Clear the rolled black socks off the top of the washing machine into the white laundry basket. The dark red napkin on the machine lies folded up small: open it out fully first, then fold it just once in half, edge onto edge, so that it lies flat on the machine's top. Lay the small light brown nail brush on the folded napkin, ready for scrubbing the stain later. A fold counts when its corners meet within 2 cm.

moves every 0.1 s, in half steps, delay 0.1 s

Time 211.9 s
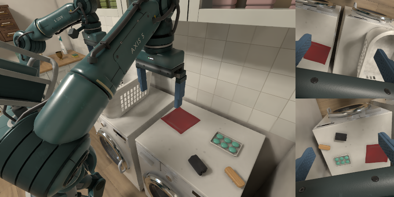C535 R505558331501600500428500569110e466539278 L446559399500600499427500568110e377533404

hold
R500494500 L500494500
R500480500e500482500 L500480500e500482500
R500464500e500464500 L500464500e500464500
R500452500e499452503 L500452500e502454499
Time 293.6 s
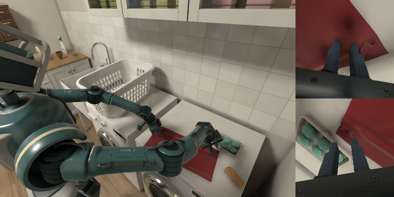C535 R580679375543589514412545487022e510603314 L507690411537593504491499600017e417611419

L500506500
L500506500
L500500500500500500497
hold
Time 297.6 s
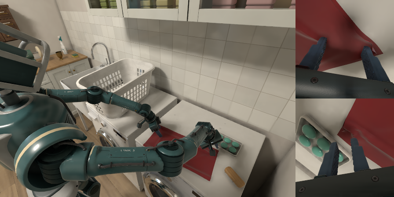C535 R580679375543589514412545487022e510603314 L506690416537593504491500600062e416612421

L498506508500500500513
L497506509
L498506508501500502508
L498506508
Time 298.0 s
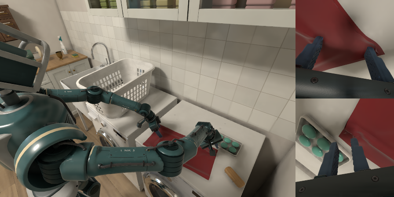C535 R580679375543589514412545487022e510603314 L506690417537593504491500600078e416612421

L497506507500500500506
L498506508
L498506508
hold
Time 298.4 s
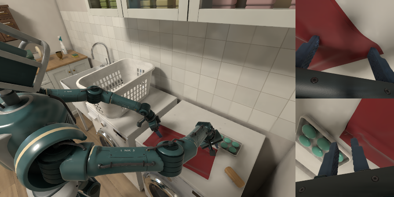C535 R580679375543589514412545487022e510603314 L506690418538593504491499600085e416612422

L498504504
L498498504
L499488503
L500470500
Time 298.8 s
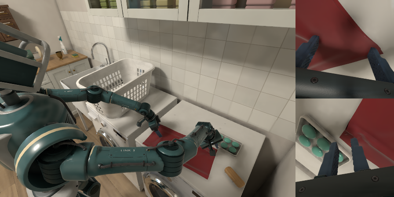C535 R580679375543589514412545487022e510604314 L506690419537593504491499600086e416612422

L499454498
L500448500
L501454502
L500472500
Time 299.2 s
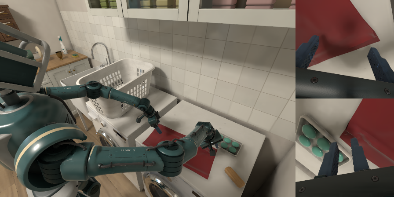C535 R580679375543589514412545487022e510603314 L506681419537593504491499600086e415607426

hold
L500500500
hold
R500498500 L499500498
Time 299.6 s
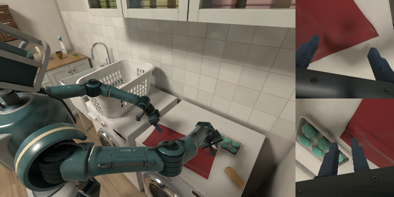C535 R580679375543589514412545487022e510603314 L506678419537593504491499600086e415604427

R494490502 L494490494
R487476506 L488478489
R476458511 L479458480
R465442516 L471442471
